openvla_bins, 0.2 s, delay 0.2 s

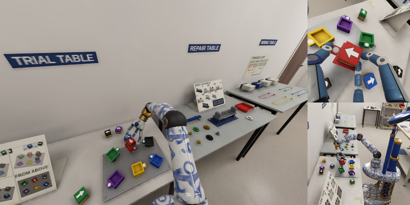R -159 246 688, -53 83 -15, -70 -34 63, 53, tips 0 -74 146, 15 6 147, -13 5 146. Base. Camera 678, 0 -87 -50

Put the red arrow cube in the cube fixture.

125 108 136 131 143 123 107 128 129 128 128 128 128 132 128 127 128 128 128
